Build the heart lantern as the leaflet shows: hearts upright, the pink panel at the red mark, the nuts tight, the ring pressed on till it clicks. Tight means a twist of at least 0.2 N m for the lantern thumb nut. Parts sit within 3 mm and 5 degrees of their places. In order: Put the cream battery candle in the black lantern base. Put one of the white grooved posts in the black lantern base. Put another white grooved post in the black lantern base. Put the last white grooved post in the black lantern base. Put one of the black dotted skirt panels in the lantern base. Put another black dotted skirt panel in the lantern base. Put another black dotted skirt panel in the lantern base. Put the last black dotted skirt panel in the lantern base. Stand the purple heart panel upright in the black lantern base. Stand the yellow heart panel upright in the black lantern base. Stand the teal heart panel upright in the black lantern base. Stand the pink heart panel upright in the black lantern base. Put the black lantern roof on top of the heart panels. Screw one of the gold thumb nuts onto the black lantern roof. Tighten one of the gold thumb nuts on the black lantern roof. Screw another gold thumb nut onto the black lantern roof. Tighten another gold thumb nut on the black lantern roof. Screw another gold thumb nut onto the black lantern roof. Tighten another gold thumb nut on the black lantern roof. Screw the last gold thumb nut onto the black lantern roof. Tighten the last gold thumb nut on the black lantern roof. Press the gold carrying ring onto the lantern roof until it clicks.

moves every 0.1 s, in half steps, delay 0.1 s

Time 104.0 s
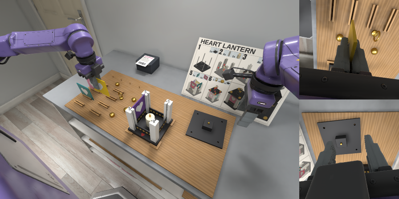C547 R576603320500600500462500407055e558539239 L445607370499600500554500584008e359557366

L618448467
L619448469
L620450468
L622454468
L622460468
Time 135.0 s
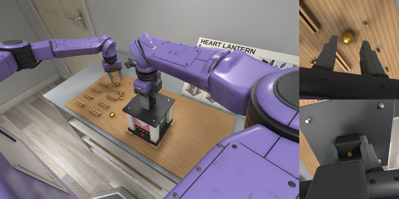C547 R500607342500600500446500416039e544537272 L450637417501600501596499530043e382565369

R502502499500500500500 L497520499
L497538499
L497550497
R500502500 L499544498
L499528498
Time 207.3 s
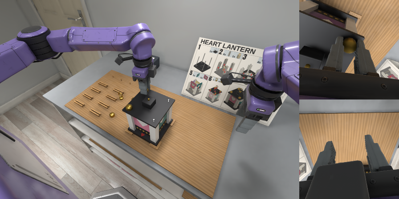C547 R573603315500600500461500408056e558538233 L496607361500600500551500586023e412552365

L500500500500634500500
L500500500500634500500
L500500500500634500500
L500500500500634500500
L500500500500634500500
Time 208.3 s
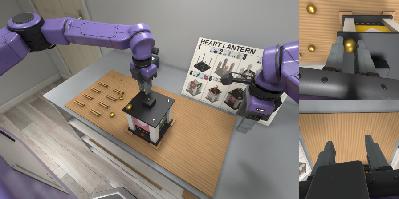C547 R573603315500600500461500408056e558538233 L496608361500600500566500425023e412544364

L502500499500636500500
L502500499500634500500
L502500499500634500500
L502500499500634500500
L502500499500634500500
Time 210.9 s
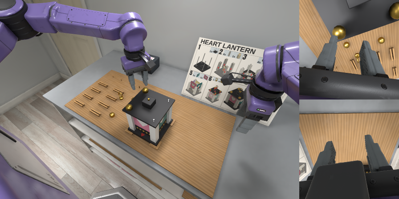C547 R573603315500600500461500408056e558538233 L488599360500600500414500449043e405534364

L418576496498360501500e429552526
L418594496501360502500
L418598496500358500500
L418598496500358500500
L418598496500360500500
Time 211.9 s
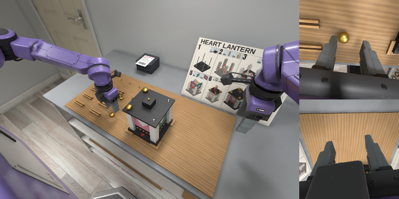C547 R573603315500600500461500408056e558538233 L453635359500600500586500448043e372558369

hold
L500502500500498500500
L500500500
hold
L499510498
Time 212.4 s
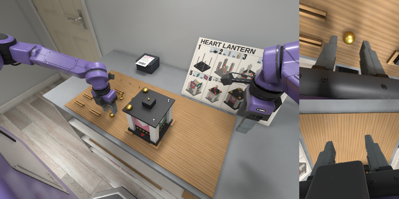C547 R573603315500600500461500408056e558538233 L452637358500600500590500457043e371559369

L499530498
L501544497
L500548500
L500536500
hold
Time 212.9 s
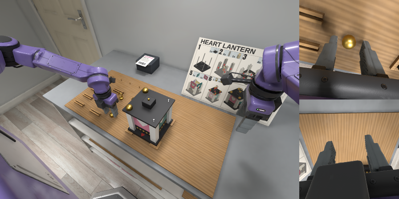C547 R573603315500600500461500408056e558538233 L452644358500600500590500457043e373562369

L500506500
hold
L500500500502500499460
L500502500500500500460
L500502500500500500463
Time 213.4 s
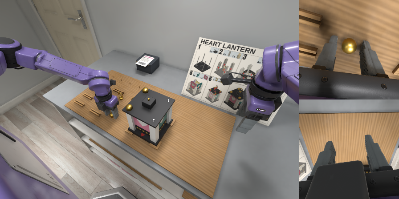C547 R573603315500600500461500408056e558538233 L452645358500600500590500457037e373562369

hold
hold
hold
L502482499500498500500
L507460495500492500500
L520428486499478498500
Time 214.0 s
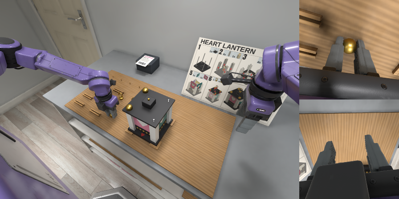C547 R573603315500600500461500408056e558538233 L452645358500600500590500457024e373562369

L535404474500462500500
L547392466500448500500
L553386463500442500500
L554386463500440500500
L554386463500440500500
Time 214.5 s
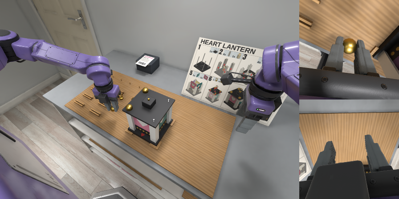C547 R573603315500600500461500408056e558538233 L459626353501600500599499484024e378556370

L556388460498440501500
L557392458498436501500e563468496
L566414452498426501500e580484492
L576440446500414500500e591496488
L587470440500404500500e604508481
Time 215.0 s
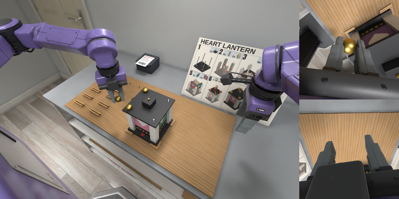C547 R573603315500600500461500408056e558538233 L473601344500600500593500537024e395548369

L593488436499398498500e605518474
L595502433499396498500e608522464
L595506433499396498500e604528459
L593510434499396498500e600530454
L588510438499402498500
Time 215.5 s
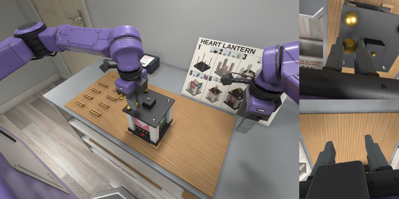C547 R573603315500600500461500408056e558538233 L491599332500600500549500587024e414551364

L564522453501426497500
L541526472501456497500
L517524489499480498500
hold
hold
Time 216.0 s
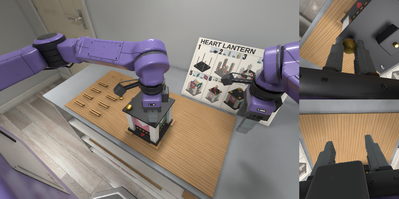C547 R574603315500600500461500408056e558538233 L504603322500600500502500600024e427556356

hold
hold
L500504500
L498510501
L498514501
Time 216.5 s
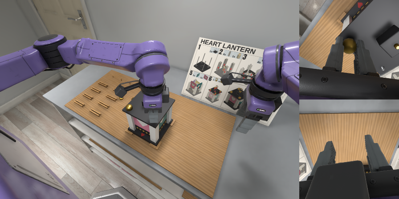C547 R573603315500600500461500408056e558538233 L504604323500600500501500600024e427557356

L498514501
L500512500
L500510500503508501500
L500506500503546501500
L500504500502590499500
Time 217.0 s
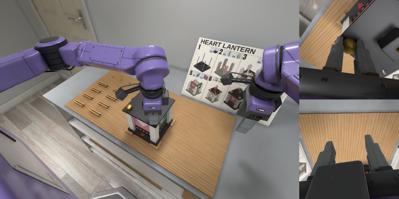C547 R573603315500600500461500408056e558538233 L504607323500600500502500600024e427559356

L500502500500624500500
L500502500500638500500
L500502500500640500500
L500502500500640500500
L500502500500640500500
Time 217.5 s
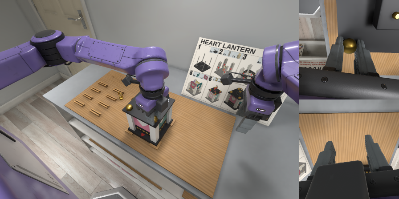C547 R573603315500600500461500408056e558538233 L504607323500600500575500567023e427553356

L500502500502640499500
L500502500502640499500
L500502500500640500500
L500502500500640500500
L500502500500640500500
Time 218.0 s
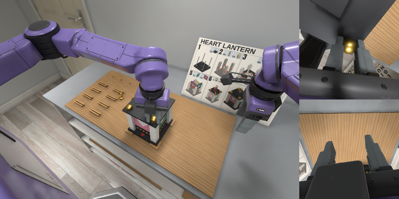C547 R573603315500600500461500408056e558538233 L504607323500600500592500460023e427546356

L500502500502640499500
L500502500502640499500
L500502500500640500500
L500502500500640500500
L500502500501640502500
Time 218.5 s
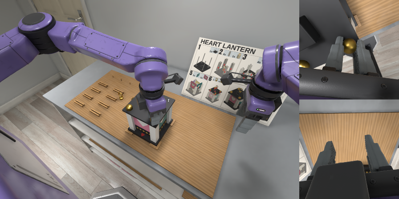C547 R573603315500600500461500408056e558538233 L504607323500600500522500402023e427542355

L500502500500640500500
L500502500500640500500
L500502500500640500500
L500502500502640499500
L500502500500640500500
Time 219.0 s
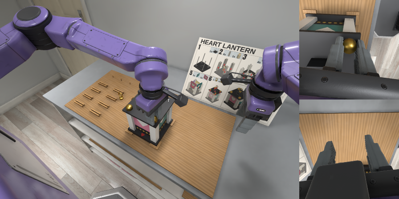C547 R573603315500600500461500408056e558538233 L504607323500600500427500431023e427538354

L500502500500640500500
L500502500500640500500
L500502500502640499500
L500500500502640499500
L500500500502640499500
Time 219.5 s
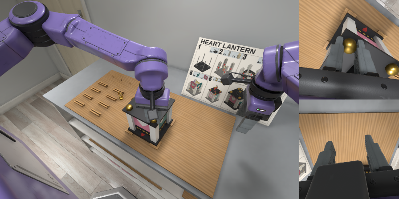C547 R573603315500600500461500408056e558538233 L504607323500600500407500538023e427535353

L500502500500632500500
L500500500500594500500
hold
hold
L500500500500502500500
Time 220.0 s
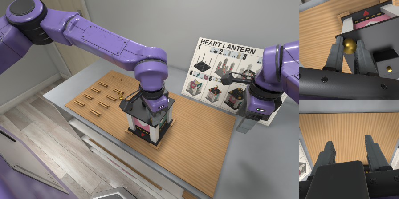C547 R573603315500600500461500408056e558538233 L504607323500600500455500589023e427534353

hold
L500502500500500500514
L500502500500500500513
hold
hold
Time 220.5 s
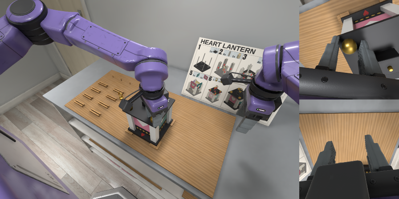C547 R573603315500600500461500408056e558538233 L504607323500600500456500590036e428534353

L498498501500494500500
L498498501500456500500
L500498500500414500500
L500500500500380500500
L500500500500370500500
L500500500500368500500
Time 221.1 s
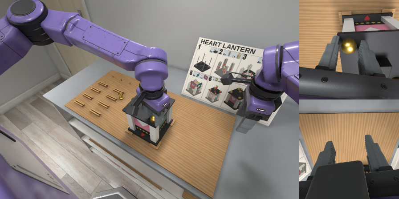C547 R573603315500600500461500408056e558538233 L504607323500600500418500558036e427535353

L500500500500366500500
L500500500500366500500
L500500500500366500500
L500500500500368500500e496520508
L497500499500366500500
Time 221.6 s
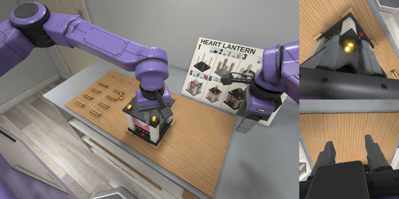C547 R573603315500600500461500408056e558538233 L504607323500600500404500473036e428536353

L497500499500366500500
L500500500502366499500
L500500500502368499500
L500500500502368499500
L499498498500366500500
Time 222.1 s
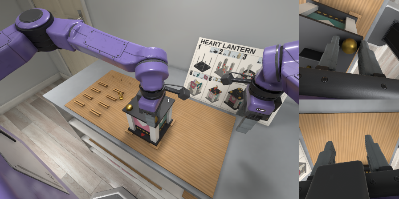C547 R573603315500600500461500408056e558538233 L504607323500600500470500405036e427540355

L500500500499366498500
L500500500499366498500
L500500500500368500500
L500500500500368500500
L500500500500366500500
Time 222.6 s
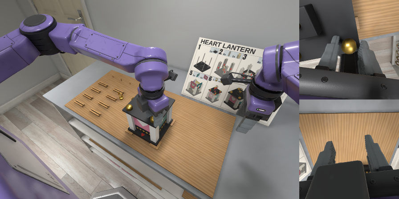C547 R573603315500600500461500408056e558538233 L504607323500600500571500429036e427545356

L500500500500366500500
L498500501500366500500
L498500501500366500500
L498500501500366500500
L500500500500368500500
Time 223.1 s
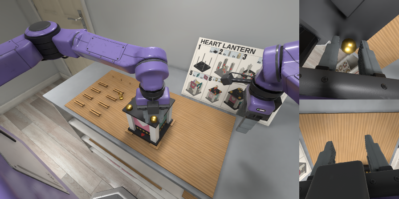C547 R573603315500600500461500408056e558538233 L504607323500600500599500511036e427548356

L500500500500374500500
L500500500500412500500
L499500498500454500500
L499500498500486500500
L500500500500498500464
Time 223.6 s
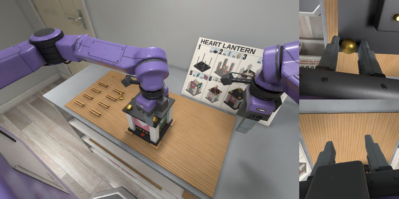C547 R573603315500600500461500408056e558538233 L504607323500600500562500578036e427553356

hold
hold
hold
L500500500500508500500
L500500500500544500500
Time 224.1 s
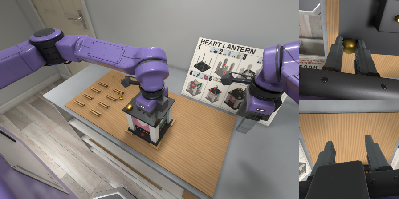C547 R573603315500600500461500408056e558538233 L504607323500600500562500578025e427553356

L500500500500586500500
L500500500500618500500
L500500500500630500500
L500500500500632500500
L500500500500634500500
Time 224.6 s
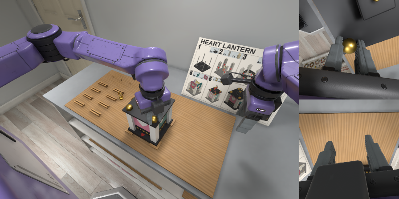C547 R573603315500600500461500408056e558538233 L504607323500600500598500521025e427548356

L500500500500634500500
L500500500500634500500
L500500500502634499500
L500500500502634499500
L500500500500634500500
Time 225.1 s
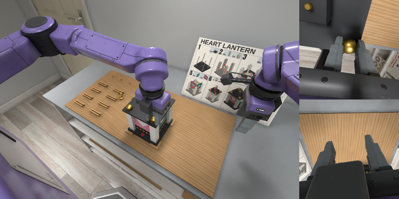C547 R573603315500600500461500408056e558538233 L504607323500600500571500429025e427543355

L500500500500634500500
L500500500500632500500
L500500500502632499500
L500500500500634500500
L500500500500634500500
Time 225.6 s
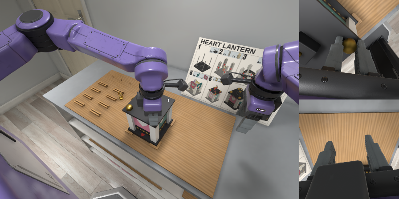C547 R573603315500600500461500408056e558538233 L504607323500600500480500402025e427540355

L500500500500634500500
L500500500502634499500
L500500500502634499500
L500500500500634500500
L500500500500632500500
